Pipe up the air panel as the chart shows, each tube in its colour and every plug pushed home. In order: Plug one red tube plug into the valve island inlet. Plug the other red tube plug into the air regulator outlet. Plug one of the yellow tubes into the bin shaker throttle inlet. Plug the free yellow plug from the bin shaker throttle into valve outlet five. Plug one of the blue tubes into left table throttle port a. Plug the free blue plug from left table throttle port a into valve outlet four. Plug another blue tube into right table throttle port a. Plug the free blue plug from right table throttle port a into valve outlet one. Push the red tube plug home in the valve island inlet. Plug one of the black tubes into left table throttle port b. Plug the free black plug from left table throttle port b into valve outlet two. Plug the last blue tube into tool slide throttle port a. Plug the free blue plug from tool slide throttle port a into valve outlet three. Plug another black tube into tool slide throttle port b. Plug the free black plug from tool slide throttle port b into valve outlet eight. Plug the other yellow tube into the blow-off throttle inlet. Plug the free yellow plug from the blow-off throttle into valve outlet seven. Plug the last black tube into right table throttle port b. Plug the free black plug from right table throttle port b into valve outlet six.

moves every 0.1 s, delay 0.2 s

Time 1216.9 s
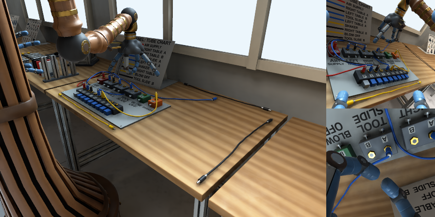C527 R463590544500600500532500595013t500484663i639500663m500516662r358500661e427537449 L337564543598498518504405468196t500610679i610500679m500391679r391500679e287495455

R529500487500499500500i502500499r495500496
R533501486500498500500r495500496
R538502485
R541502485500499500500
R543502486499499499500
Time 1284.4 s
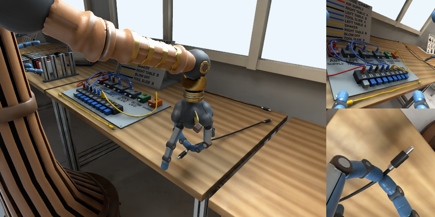C527 R526610405501600499429501570000t500491665i621500674m500509665r378500674e442500357 L337564543598498518504405468196t500610679i610500679m500391679r391500679e287495455

hold
R500499501
hold
hold
hold
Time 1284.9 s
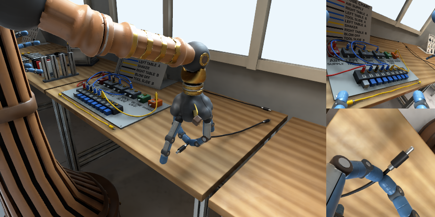C527 R525606405500600499429501570000t500491665i621500674m500509665r378500674e442498356 L337564543598498518504405468196t500610679i610500679m500391679r391500679e287495455

R499503503500501500500
R499507505500503500500
R498511508500504500500
R497514509500505500500
R496514509500506500500
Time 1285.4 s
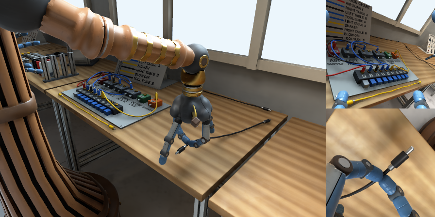C527 R525608406500600499431501572000t500491665i621500674m500509665r378500674e441499357 L337564543598498518504405468196t500610679i610500679m500391679r391500679e287495455

R496513508500506500500
R497511507500505500500
R499510506499504500500
R499509505499503499500
R500508505500502499500
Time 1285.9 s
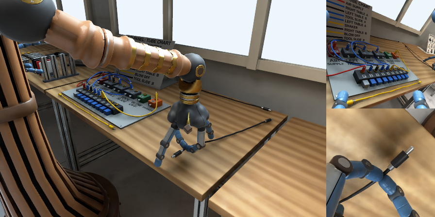C527 R523615410500600500439500579000t500492665i621500674m500509665r378500674e440505362 L337564543598498518504405468196t500610679i610500679m500391679r391500679e287495455

R500507504500502500500
R500506504
R499504503500501500500
R499502502
R500501502
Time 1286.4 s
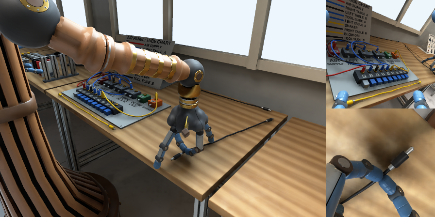C527 R523620412500600499441501581000t500492665i621500674m500509665r378500674e440507365 L337564543598498518504405468196t500610679i610500679m500391679r391500679e287495455

R500500501
hold
hold
hold
hold
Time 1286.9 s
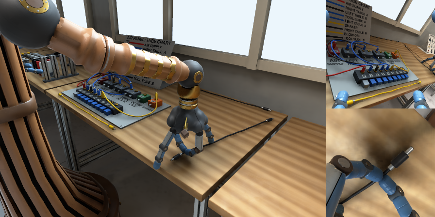C527 R523620412500600500442501581000t500491665i621500674m500509665r378500674e440508365 L337564543598498518504405468196t500610679i610500679m500391679r391500679e287495455

Rm500491494
Rt500503496i506500497m500496495r494500497
Rt500496497i515500491m500503497r485500491
Rt500491498i516500490m500508498r484500490
Rt500491498i516500489m500509498r484500489
Ri513500490r487500490
Rt500498500m500503500
